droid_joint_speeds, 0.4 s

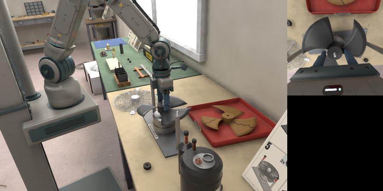R joints 50 26 9 117 -7 38 -23, 385 -299 129, 0 0 -100, -23 -97 0, 61. Torso joints 513. Camera -35 -970 560, 40 80 -44, 87 -48 -8

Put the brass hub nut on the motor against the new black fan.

[0.00, -0.20, 0.03, -0.07, 0.06, 0.27, -0.02, 0.46, 0.000]
